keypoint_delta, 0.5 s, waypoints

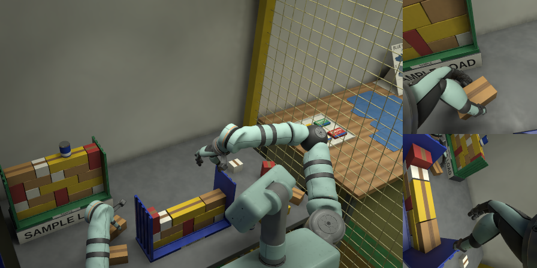R 78 912 1103, 18 96 23, -87 5 50, 63, tips 12 1 105, 18 77 105, 3 77 105. L -258 1144 1035, 43 87 24, 74 -18 -65, 58, tips 13 -3 105, 18 -74 105, 3 -74 105. Base. Camera 1188, 3 58 82, 100 -5 0

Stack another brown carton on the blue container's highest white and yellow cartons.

R500500500504499497497500502t500500500i500500500m500500500 L501517500481504516517495484t500486499i499511499m500508499 B500500500
